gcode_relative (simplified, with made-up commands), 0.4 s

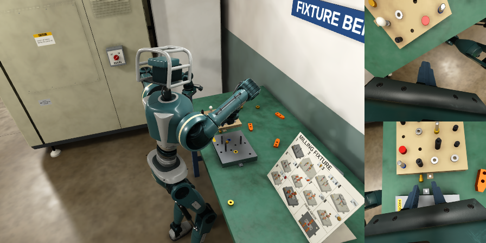R 420 58 95, 9 50 -86, 98 -18 0, 32. L 316 312 163, 0 0 -100, -90 -44 0, 0. Base. Camera -402 -1025 1085, 35 74 -57, 86 -50 -11

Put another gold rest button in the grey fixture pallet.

T1 G91 G1 X-8.5 Y14.8 Z-14.4 A1.4 B0.0 C-3.5 S31.6
